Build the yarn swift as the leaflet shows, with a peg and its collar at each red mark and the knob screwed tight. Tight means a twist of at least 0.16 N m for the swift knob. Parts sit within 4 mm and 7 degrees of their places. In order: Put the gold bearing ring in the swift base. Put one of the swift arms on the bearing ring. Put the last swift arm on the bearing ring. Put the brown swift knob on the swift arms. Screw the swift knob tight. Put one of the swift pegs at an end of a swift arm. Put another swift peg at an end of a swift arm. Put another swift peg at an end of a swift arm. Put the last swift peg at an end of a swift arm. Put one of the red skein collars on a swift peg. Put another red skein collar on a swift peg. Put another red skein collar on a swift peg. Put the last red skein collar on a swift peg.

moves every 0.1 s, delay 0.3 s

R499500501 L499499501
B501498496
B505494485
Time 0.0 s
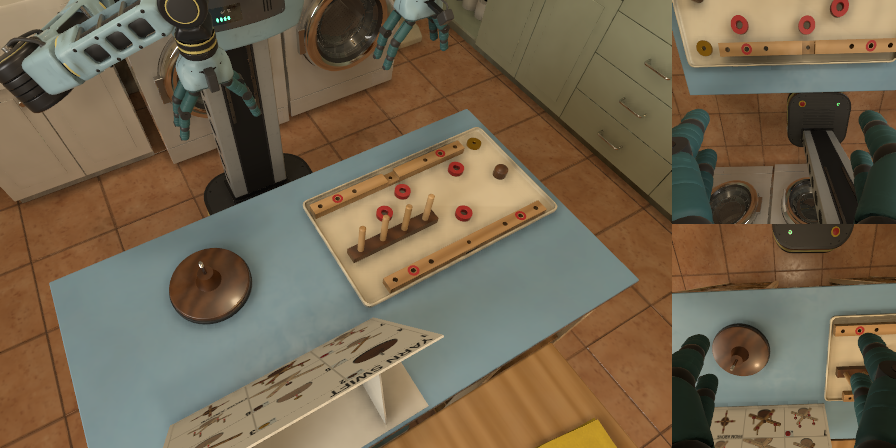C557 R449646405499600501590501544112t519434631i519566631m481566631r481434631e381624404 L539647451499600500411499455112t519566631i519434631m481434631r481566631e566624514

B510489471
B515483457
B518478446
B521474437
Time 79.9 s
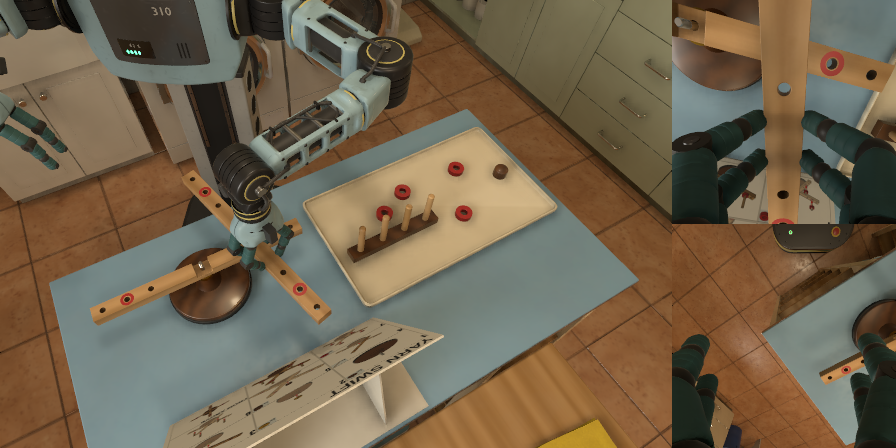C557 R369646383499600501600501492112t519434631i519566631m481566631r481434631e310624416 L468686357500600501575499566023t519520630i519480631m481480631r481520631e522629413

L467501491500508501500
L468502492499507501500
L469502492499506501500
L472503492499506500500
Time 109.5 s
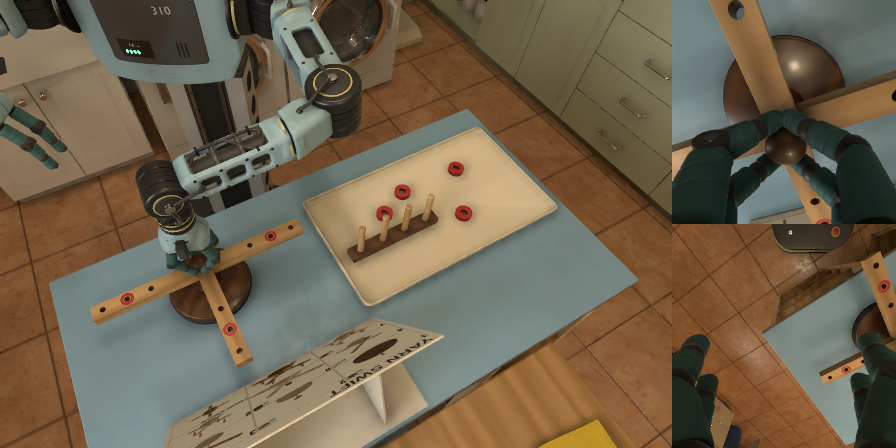C557 R369646383500600501600501492112t519434631i519566631m481566631r481434631e310624416 L437696358501600500600499502000t520504629i519493630m481491630r481511631e502633399

L501500501500546500500
L501500501500546500500
L501500501500547500500e500498500
L501500501500547500500
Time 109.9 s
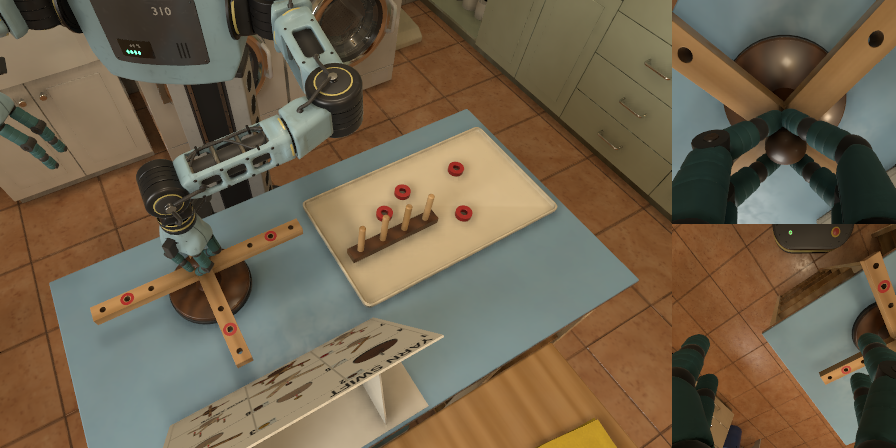C557 R369646383500600501600501492112t519434631i519566631m481566631r481434631e310624416 L438696358501600499588499452000t520504629i519493630m481491630r481511631e502632399

L501501500500547500500
L501501500500546500500
L501501500500546500500
L501501500500546499500
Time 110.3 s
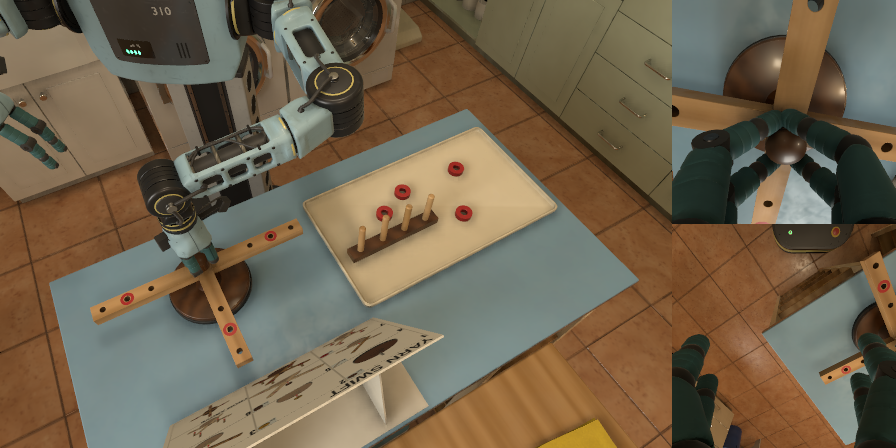C557 R369646383500600501600501492112t519434631i519566631m481566631r481434631e310624416 L438696358500600499558499419000t520504629i519493630m481491630r481511631e502632399

L501501500500547499500e498498499
L501501500500547499500
L501501500500547500500
L501501500500546500500r500481491
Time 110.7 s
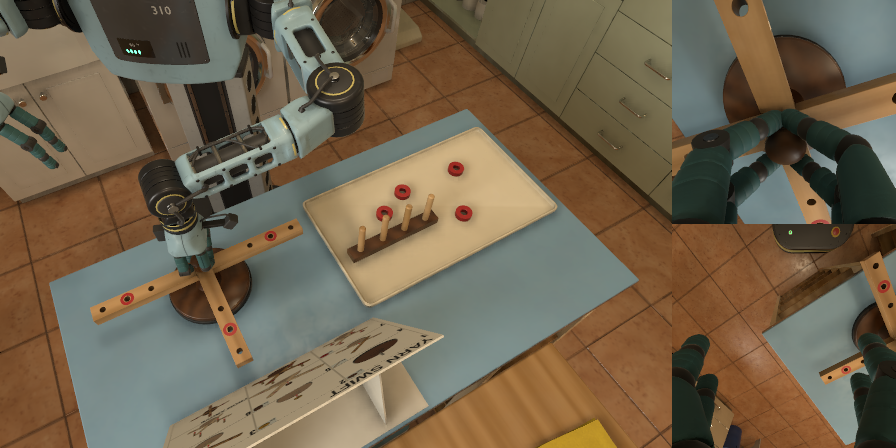C557 R369646383500600501600501492112t519434631i519566631m481566631r481434631e310624416 L438696358500600499511499401000t520504629i519493630m481491630r481511631e502632399

L501501500500546500500
L501501500500544500500
L500501501500532500500
L500501501500519500500
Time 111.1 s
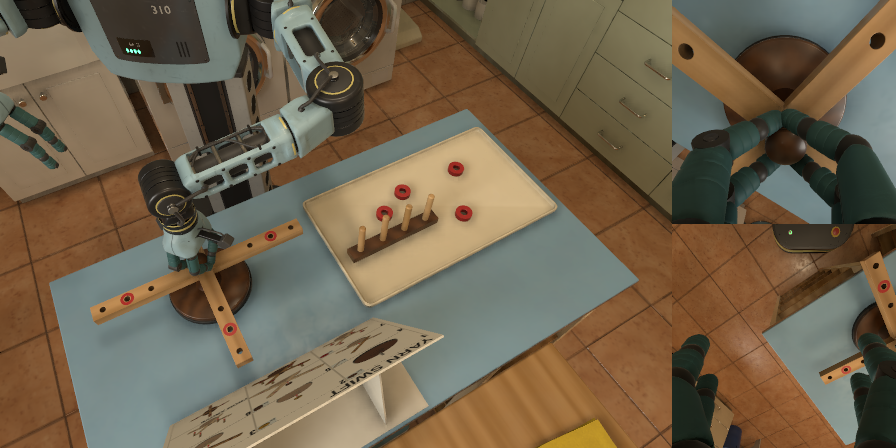C557 R369646383500600501600501492112t519434631i519566631m481566631r481434631e310624416 L438696358500600499455499411000t520504629i519493630m481491630r481511631e502632399

hold
hold
hold
hold
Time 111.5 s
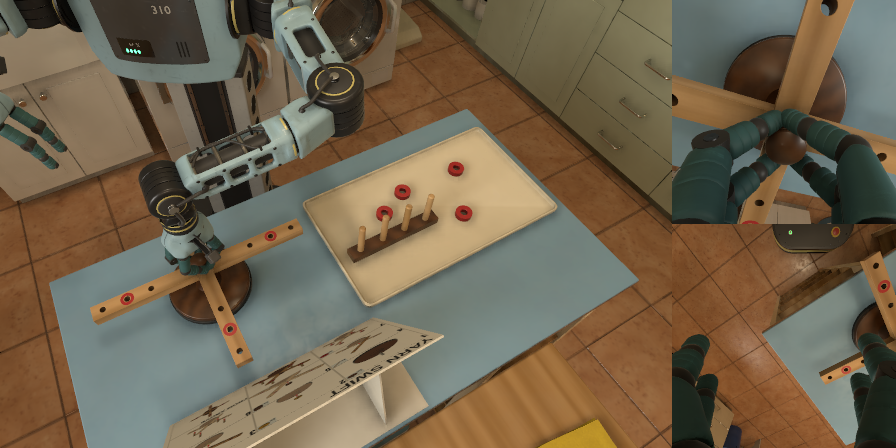C557 R369646383500600501600501492112t519434631i519566631m481566631r481434631e310624416 L438697358499600499429499430000t520504629i519493630m481491630r481511631e502632399

hold
Lt499498498i500510494m500509495r500487494
Lt499508501i500497499m500498499r500500499
Lt499515502i500487501m500489501r500508500
Lt499516502i500486501m500488501r500510500
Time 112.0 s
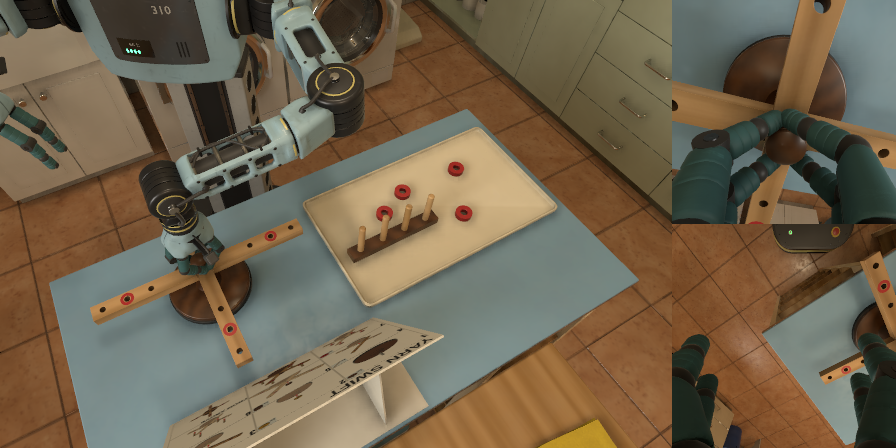C557 R369646383500600501600501492112t519434631i519566631m481566631r481434631e310624416 L438697358499600499427499432000t520504629i519493630m481491630r481511631e502632399

Lt499514502i500486502m500488502r500510501
Lt499506501i500493501m500494501
Lt499501500i500498500m500499500r500502500
hold
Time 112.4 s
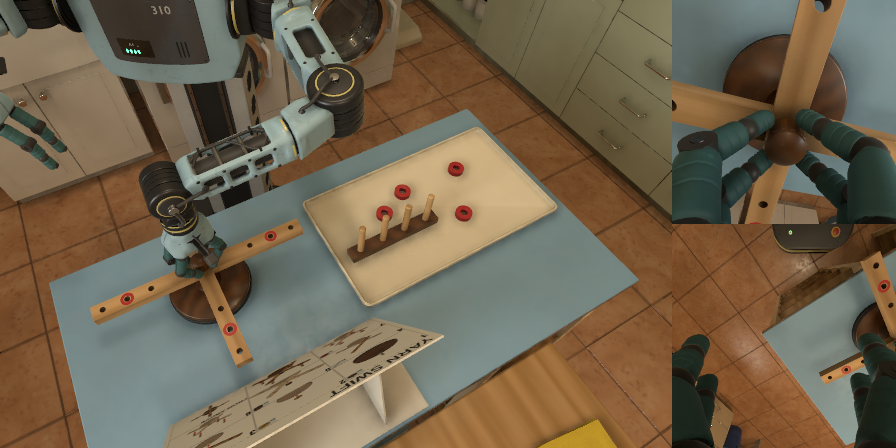C557 R369646383500600501600501492112t519434631i519566631m481566631r481434631e310624416 L438697358499600499427499432023t519520631i519481631m481481631r481519631e502632399

Li500501500r500499500
L500499501500496500500t500499500
L500499501500477500500e497497498
L500499501500455500500
L500499501500438500500
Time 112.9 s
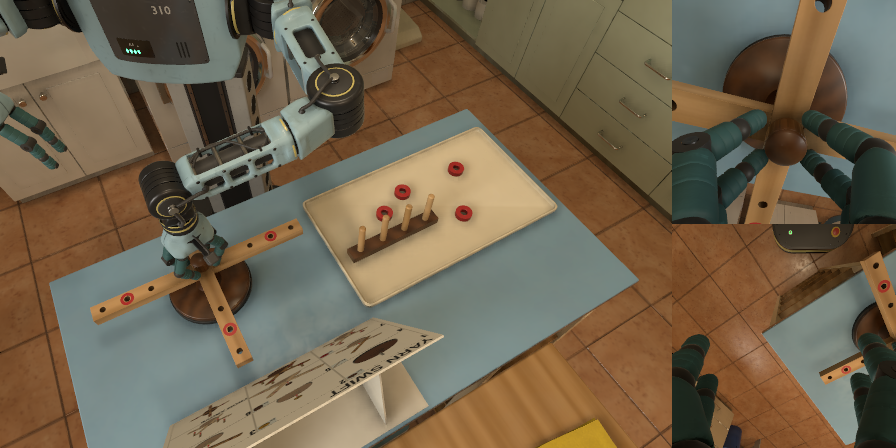C557 R369646383500600501600501492112t519434631i519566631m481566631r481434631e310624416 L438697358499600499427499431026t518521631i519479631m481479631r481521631e502632399

L500499501500430500500
L500499501500427500500e498500499
L500500502500426500500
L499500502500426500500
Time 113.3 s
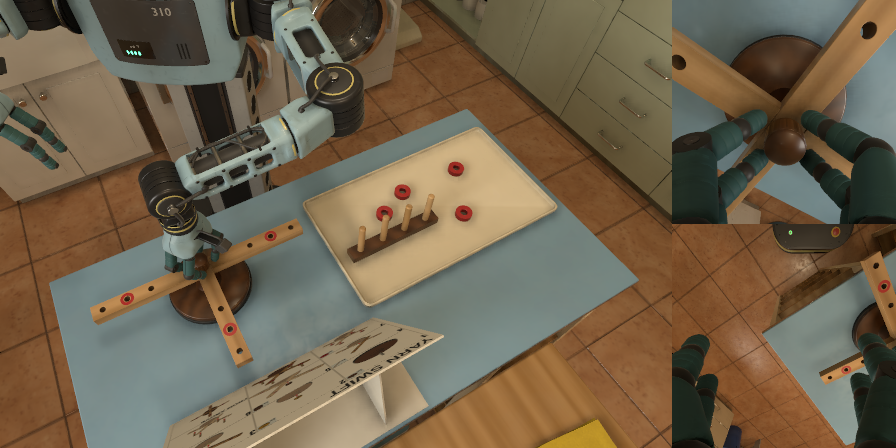C557 R369646383500600501600501492112t519434631i519566631m481566631r481434631e310625416 L438697358500600499466499406025t518521631i519479631m481479631r481521631e502632399

L499500501500426500500e496500498
L499499500500426500500
L500499500500426500500
L500499501500426500500e498501499
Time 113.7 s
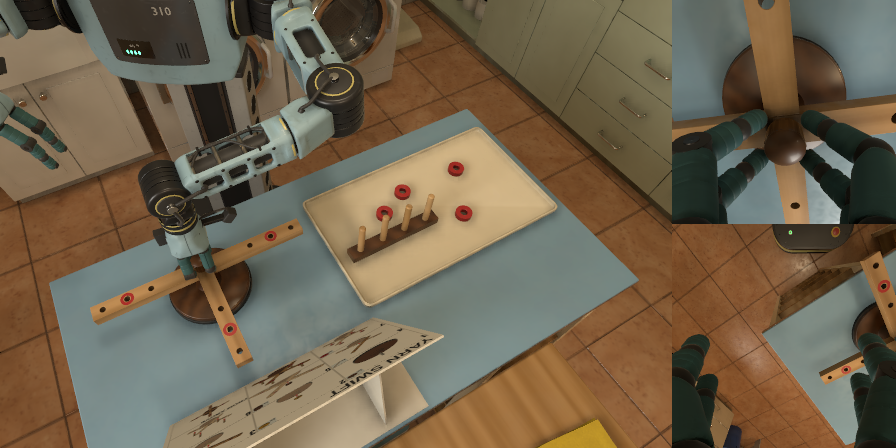C557 R369646383500600501600501492112t519434631i519566631m481566631r481434631e310624416 L438697358501600499554499416025t518521631i519479631m481479631r481521631e502632399

L500499501500426501500
L500499500500426501500
L501499500500426501500e500499500
L501499500500426500500
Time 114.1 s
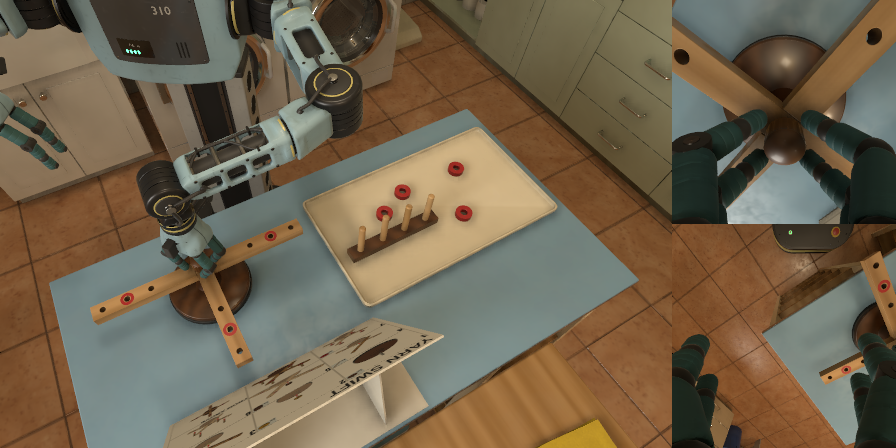C557 R369646383500600501600501492112t519434631i519566631m481566631r481434631e310624416 L438697358501600500596499472025t518521631i519479631m481479631r481521631e502632399

L501499500500426500500
L500499501500426500500
L501499501500426500500e500501500
L501499501500426500500
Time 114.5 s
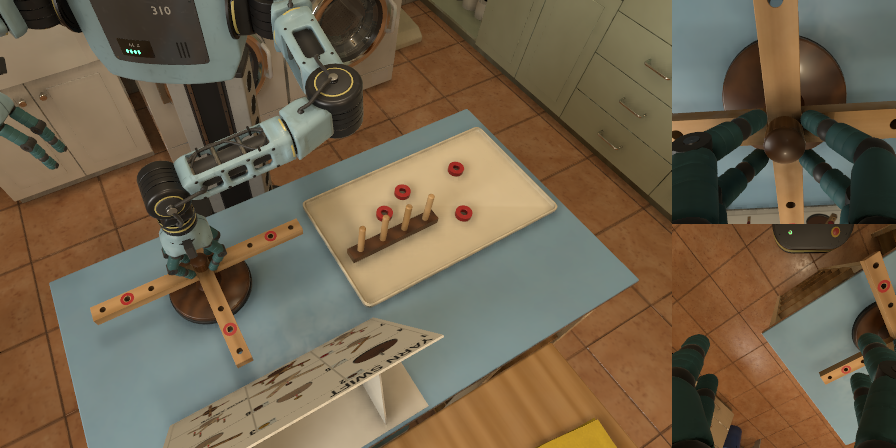C557 R369646383500600501600501492112t519434631i519566631m481566631r481434631e310624416 L438696358501600501581499559025t518521631i519479631m481479631r481521631e502632399

L501499501500426500500
L501499501499426500500e500500500
L501499501499426500500
L501499501499426500500
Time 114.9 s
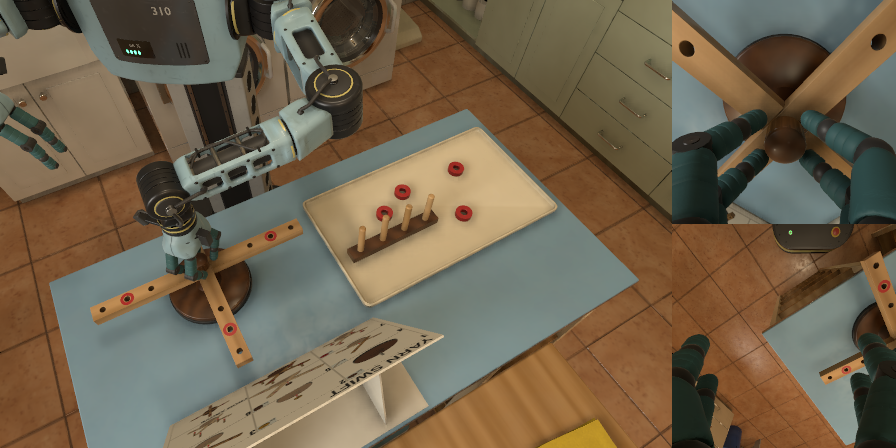C557 R369646383500600501600501492112t519434631i519566631m481566631r481434631e310624416 L438696358500600501512499599025t518521631i519479631m481479631r481521631e502633399

L501499501500426501500e500501500
L501500502500426501500
L501500502500425500500
L500499502500425500500e500499500
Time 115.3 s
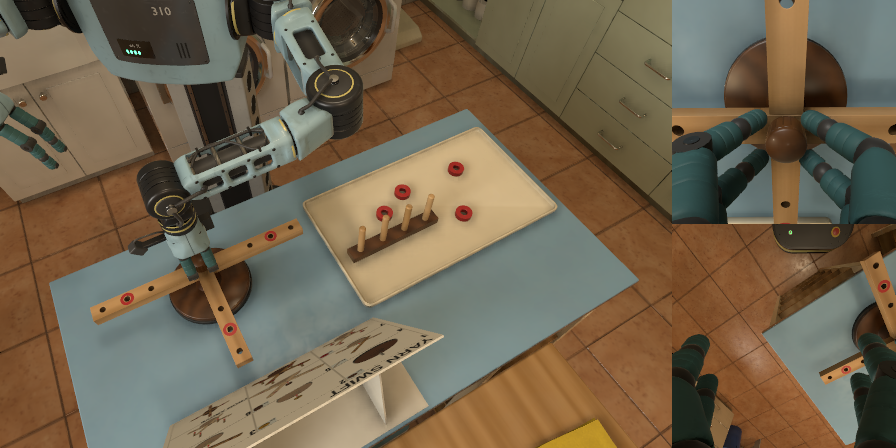C557 R369646383500600501600501492112t519434631i519566631m481566631r481434631e310624416 L438696358500600500436500577025t518521631i519479631m481479631r481521631e502633399

L500499502500429500500
L499499502500449500500
L499499501500471500500
L499499501
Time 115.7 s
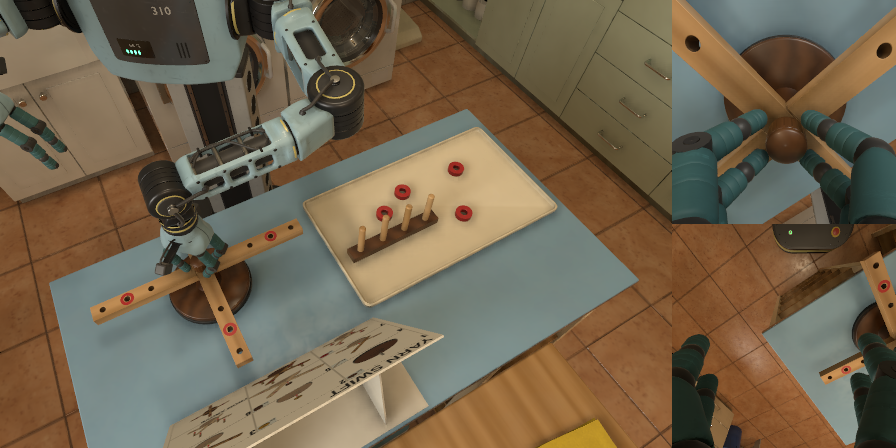C557 R369646383500600501600501492112t519434631i519566631m481566631r481434631e310624416 L438696358499600500401499516025t518521631i519479631m481479631r481521631e502633399

hold
hold
hold
hold
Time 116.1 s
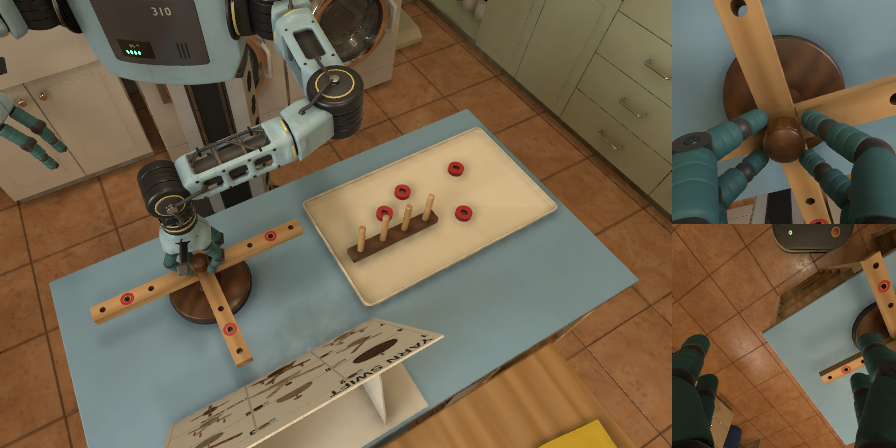C557 R369646383500600501600501492112t519434631i519566631m481566631r481434631e310624416 L438696358499600500402499481025t518521631i519479631m481479631r481521631e502633399

Lt500495500i500506500m500505500r500495500
hold
Lt500495500i500506500
Lt500495500i500506500m500505500r500495500
Lt500495500i500506500m500504500r500495500
Lt500495500i500506500m500504500
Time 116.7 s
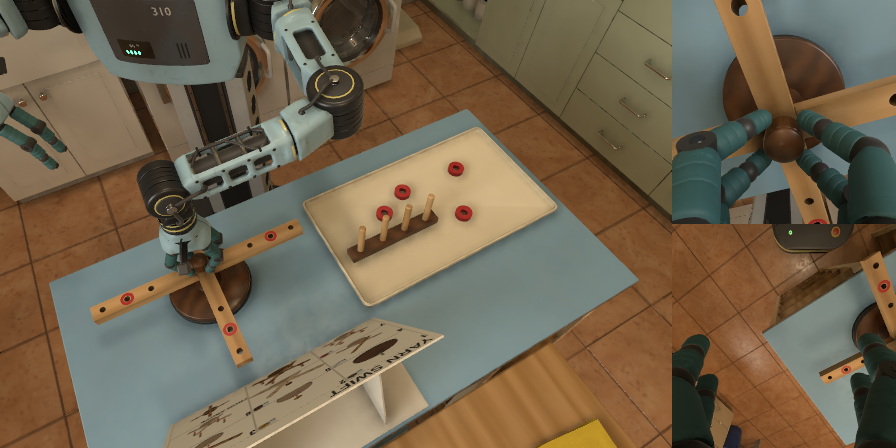C557 R369646383500600501600501492112t519434631i519566631m481566631r481434631e310624416 L437696358499600500402499481016t518516631i519484631m481483631r481517631e502633399

Lt500495500i500501500m500505500r500495500
Lt500494500m500505500r500501500
Lt500494500m500505500r500501500
Lt500493499m500506499
Lm500507499
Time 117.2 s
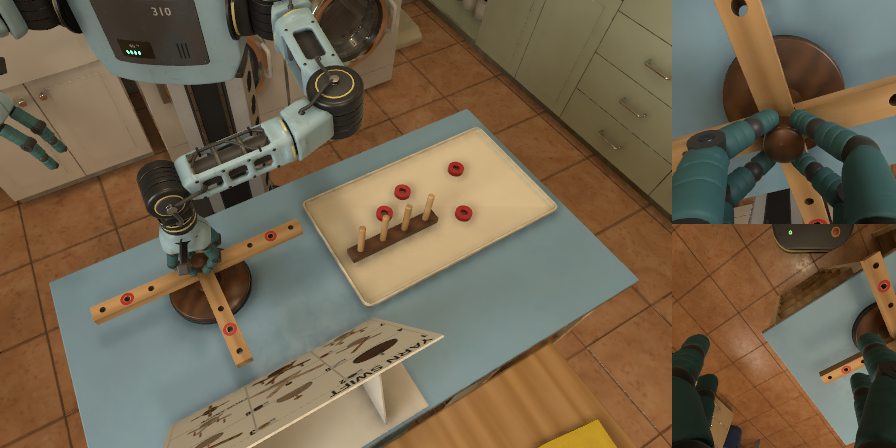C557 R369646383500600501600501492112t519434631i519566631m481566631r481434631e310624416 L437696358499600500402499481007t519511632i519488632m481487631r481513631e502633399

Li500501499m500507499
Li500504498m500504498r500498499
Lt499491496i500511496m500511495r500490497
Lt499486493i500518492m500518491r500484493
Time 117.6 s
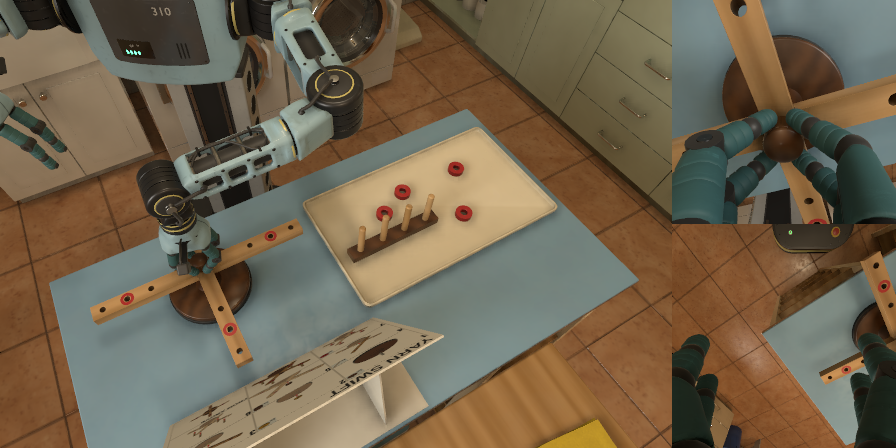C557 R369646383500600501600501492112t519434631i519566631m481566631r481434631e310624416 L437696358499600500402499481006t519509633i519487632m481489632r481514631e502633399

Lt499484492i500521490m500521489r500481491
hold
hold
L500499501500507500500i500518491
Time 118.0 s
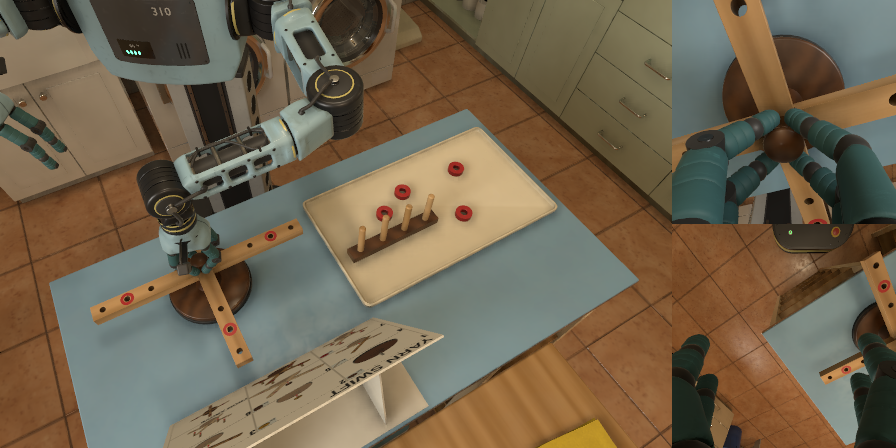C557 R369646383500600501600501492112t519434631i519566631m481566631r481434631e310624416 L437696358499600500402499481000t520506631i519490631m481491631r481510630e502633399

L500499501500521500500
L500499501500534500500
L500499501499542500500
L500499501499546500500
L500499501500547500500e498499499
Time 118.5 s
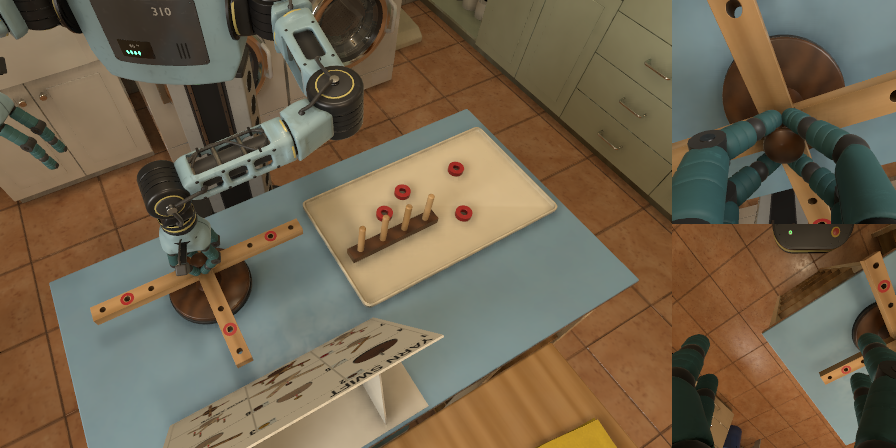C557 R369646383500600501600501492112t519434631i519566631m481566631r481434631e310624416 L437696358499600500401499488000t520505631i519491631m481491631r481510630e502633399

L500499501500547500500
L500499501500547500500
L500499501500547500500
L500499501500547500500e500497500
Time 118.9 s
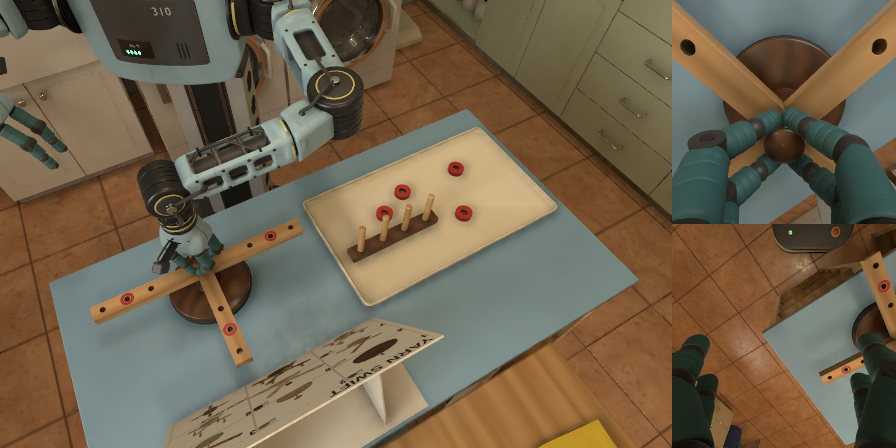C557 R369646383500600501600501492112t519434631i519566631m481566631r481434631e310624416 L437696358499600500407499536000t520505631i519491631m481492631r481510630e502634399

L501499501500547500500
L501499501500547500500
L501499501500547500500
L501499501500547500500
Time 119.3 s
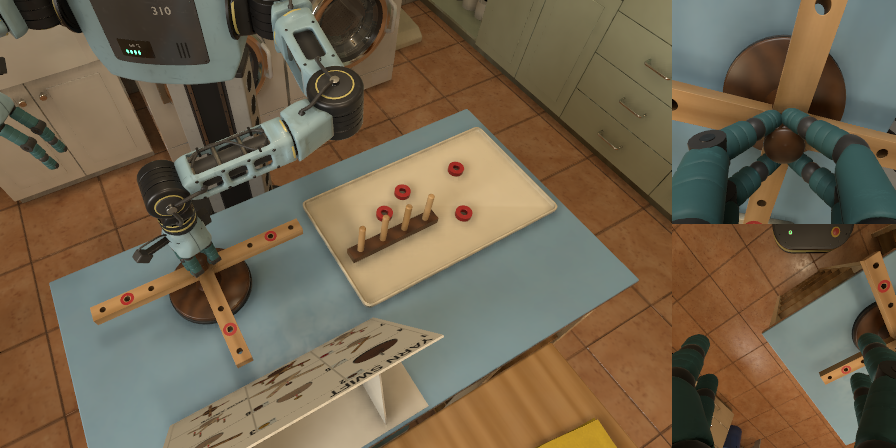C557 R369646383500600501600501492112t519434631i519566631m481566631r481434631e310624416 L437696358499600500442499581000t520505631i519491631m481492631r481510630e502633399

L501499501500547500500
L501499501500547500500e500498500
L501499501500547500500
L501499501500547500500
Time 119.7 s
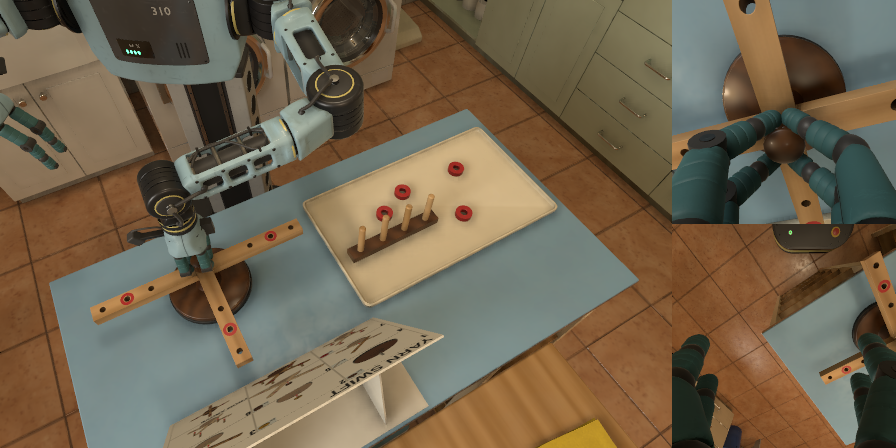C557 R369646383500600501600501492112t519434631i519566631m481566631r481434631e310624416 L437696358500600501490499599000t520505631i519491631m481492631r481510630e502633399

L501499501500547500500
L501499501500547500500
L501499501500547500500e498499499
L501499501500547500500
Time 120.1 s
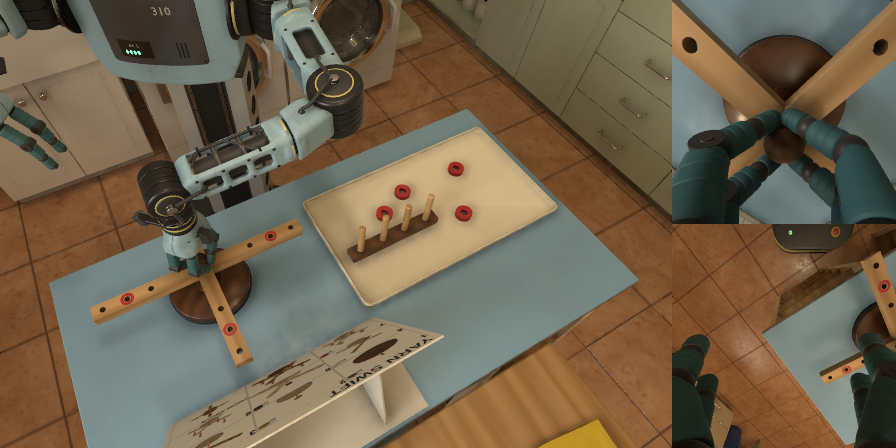C557 R369646383500600501600501492112t519434631i519566631m481566631r481434631e310624416 L438696358500600501540499591000t520505631i519491631m481492631r481510630e502633399

L501499501500540500500
L501499501499526500500
hold
hold
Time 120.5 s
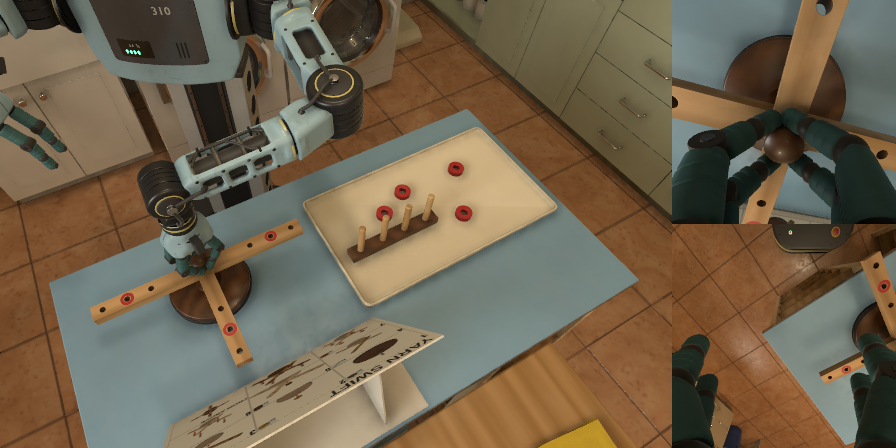C557 R369646383500600501600500492112t519434631i519566631m481566631r481434631e310624416 L438696358500600501580499560000t520505631i519491631m481492631r481510630e502633399

hold
hold
hold
L501499501500514500500
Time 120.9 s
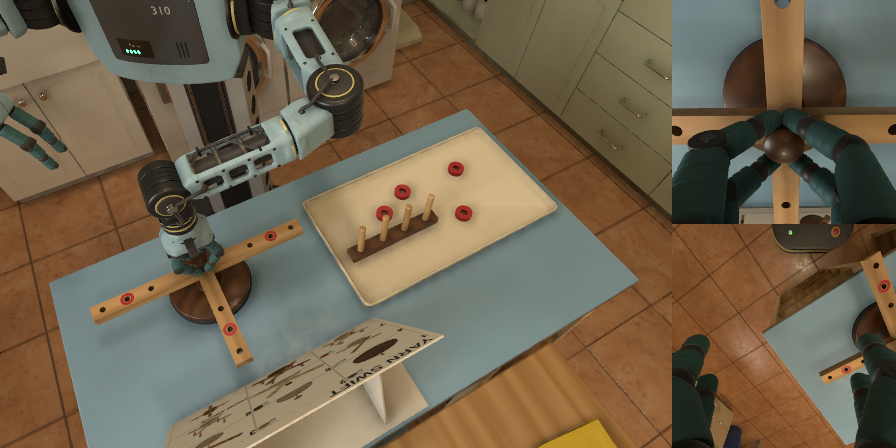C557 R369646383500600501600501492112t519434631i519566631m481566631r481434631e310624416 L438696358500600500589500546000t520505631i519491631m481492631r481510630e502633399

L501499501500529499500
L501500501500540499500e498498499
L501500501500545500500
L501500501500547500500
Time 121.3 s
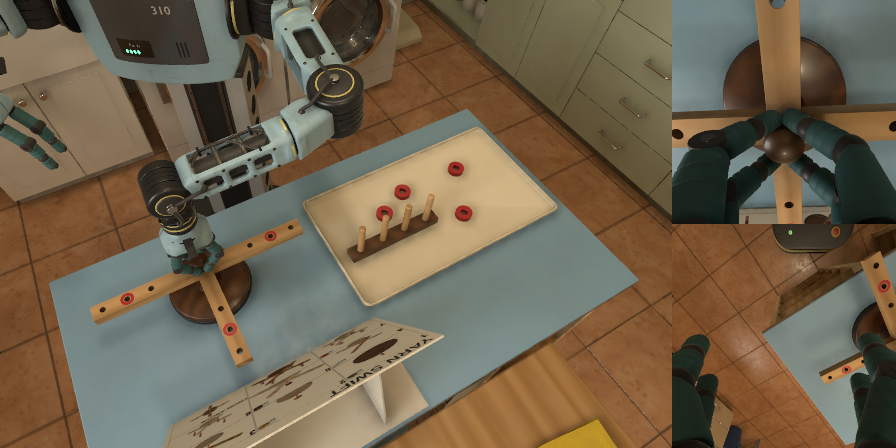C557 R369646383500600501600500492112t519434631i519566631m481566631r481434631e310624416 L438696358500600500592500539000t520505631i519491631m481492631r481510630e502633399

L501499501500547500500
L501499501500547500500
L501499501500547500500e500498500
L501499501500547500500
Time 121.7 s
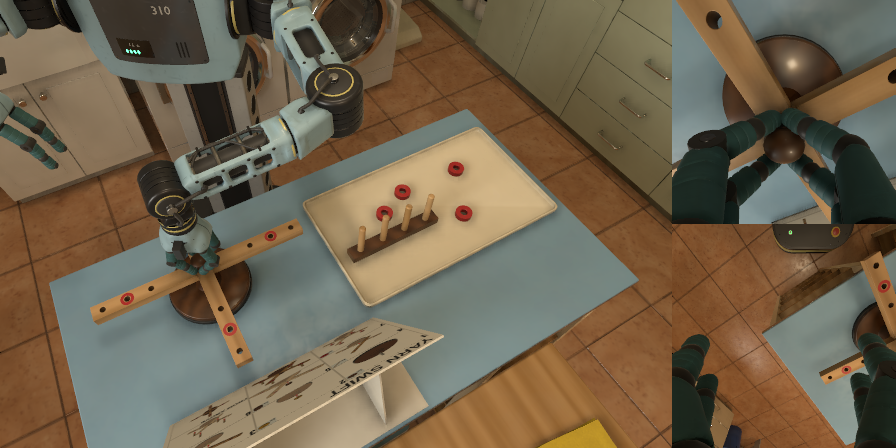C557 R369646383500600501600500492112t519434631i519566631m481566631r481434631e310624416 L438696358500600500600500492000t520505631i519491631m481492631r481510630e502632399

L501499501499547500500
L501500501499547500500
L501500501500547500500
L501500501500547499500e498498499
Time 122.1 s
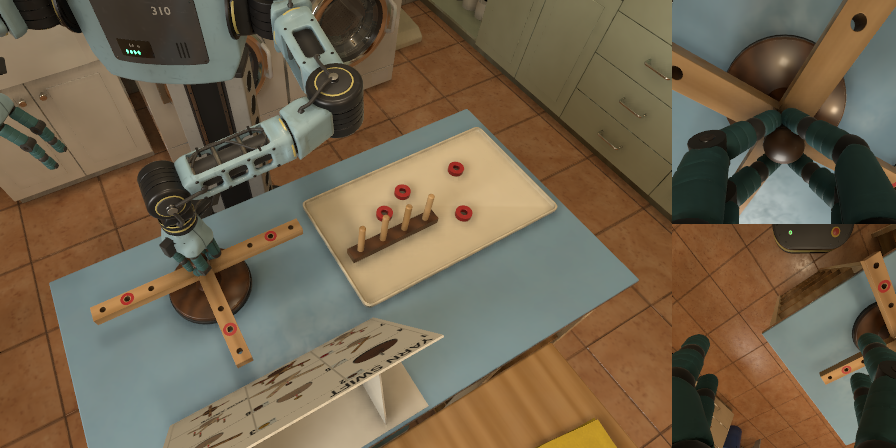C557 R369646383500600501600501492112t519434631i519566631m481566631r481434631e310624416 L438696358500600500582500443000t520505631i519491631m481492631r481510630e502632399

L501500501500547499500
L501500501500547500500
L501500501500547500500
L501500501500547500500
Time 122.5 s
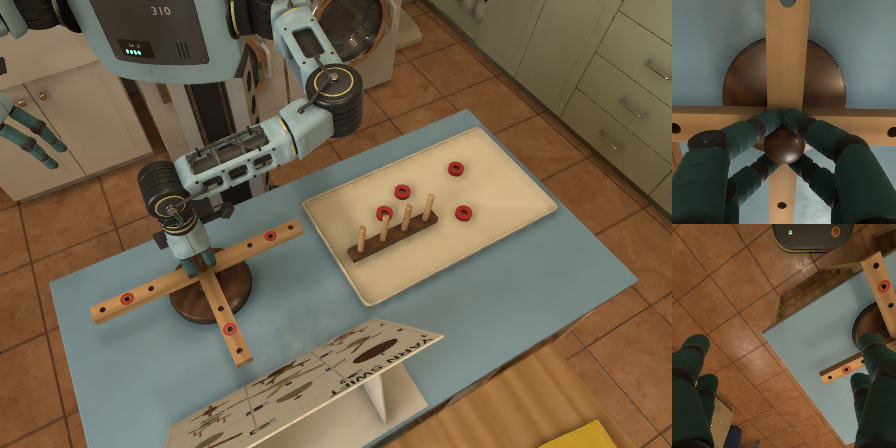C557 R369646383500600501600500492112t519434631i519566631m481566631r481434631e310624416 L438697358501600499537499407000t520505631i519491631m481492631r481510630e502632399

L500500501499547500500e500498500
L501500501499547500500
L501500501500547500500
L501500501500547500500
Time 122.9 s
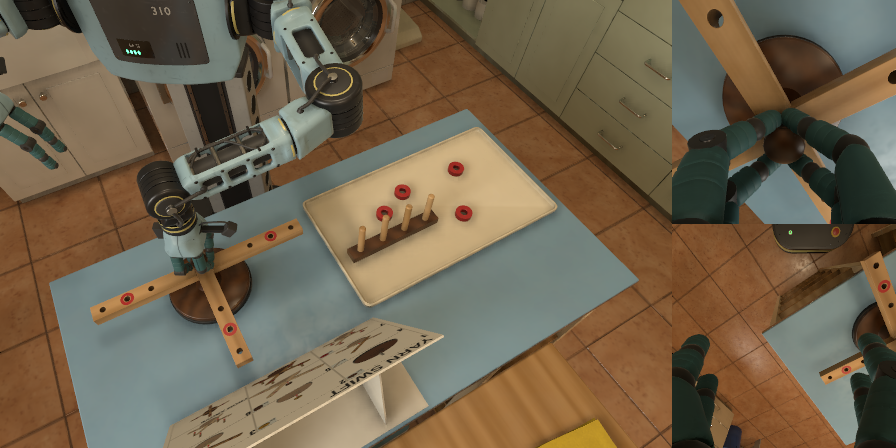C557 R369646383500600501600500492112t519434631i519566631m481566631r481434631e310624416 L438697358500600499487499401000t520505631i519491631m481492631r481510630e502632399

L501500501500545500500
L501500501500533500500
L501500501500519500500
hold
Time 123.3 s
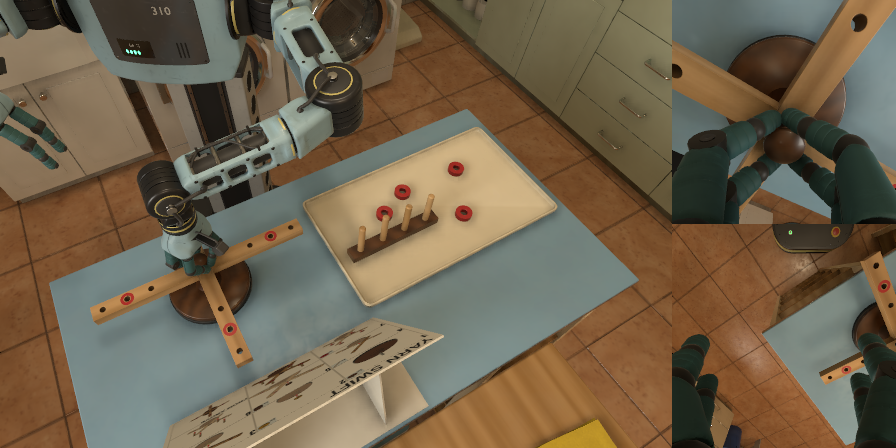C557 R369646383500600501600500492112t519434631i519566631m481566631r481434631e310624416 L438697358500600499439499420000t520505631i519491631m481492631r481510630e502632399

hold
hold
hold
hold
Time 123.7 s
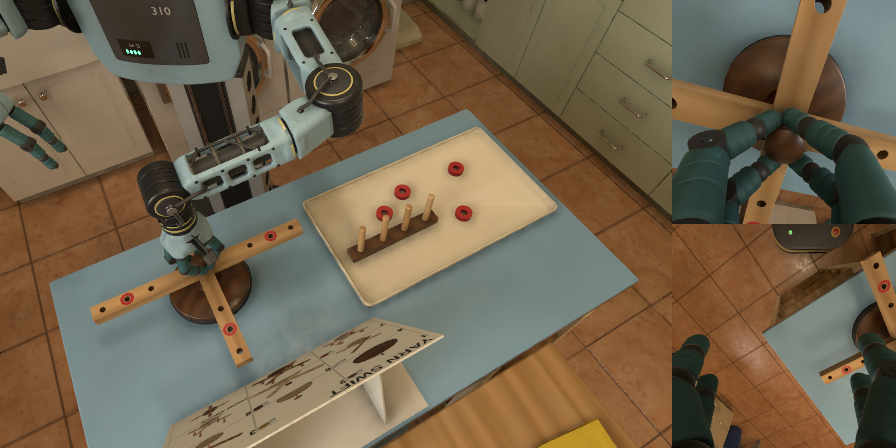C557 R369646383500600501600500492112t519434631i519566631m481566631r481434631e310624416 L438697358500600499427499431000t520505631i519491630m481492631r481510630e502632399

Lt499494496i500511494m500511494r500490495
Lt499506499i500499498m500498498r500501499
Lt499514500i500490500m500489500r500509501
Lt499515500i500488501m500487500r500510501
Lt499514500i500488501m500487501r500511501
Lt499506500i500494501m500492501r500506501
Lt499501500i500498500m500498500r500502500
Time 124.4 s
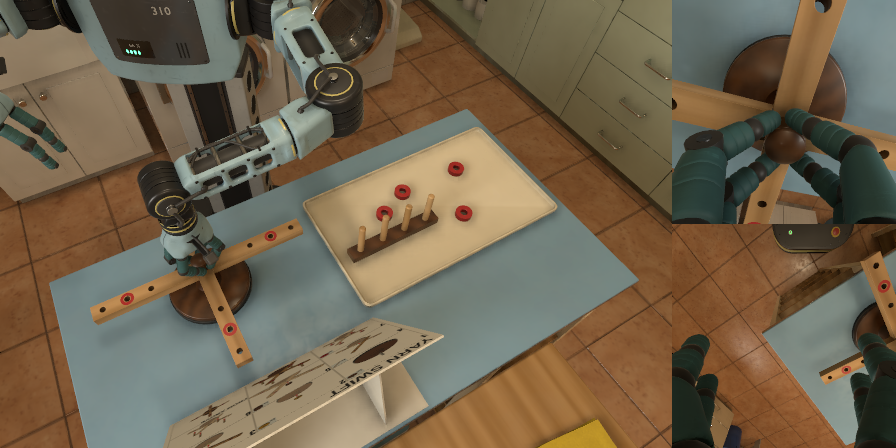C557 R369646383500600501600501492112t519434631i519566631m481566631r481434631e310624416 L438697358500600499427499431011t520514631i519487630m481487630r481514630e502632399

Lt500498500m500501500
Li500501500r500499500
hold
hold
hold
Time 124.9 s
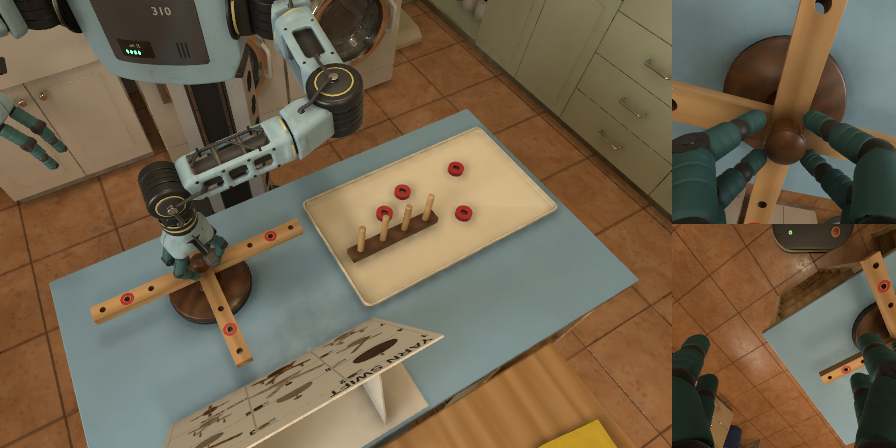C557 R369646383500600501600501492112t519434631i519566631m481566631r481434631e310624416 L438697358500600499427499431025t519521630i519479631m481479631r481521631e502632399

hold
L500499501500497500500
L500499501500478500500e498499499
L500499501500456500500
L500499501500438500500e500498500
L500500501500430500500
L500500501500427500500
